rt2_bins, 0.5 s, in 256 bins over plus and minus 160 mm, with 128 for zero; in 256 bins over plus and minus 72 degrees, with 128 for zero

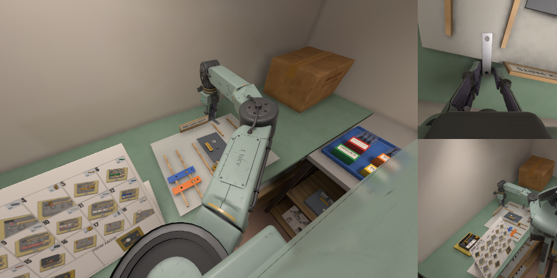R 776 -364 24, 0 0 -100, -21 98 0, 27. Base. Head -30 48. Camera 224 -39 543, 58 -34 -74, -50 -87 0

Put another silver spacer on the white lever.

0 128 128 127 128 128 128 230 128 128 128 128 128
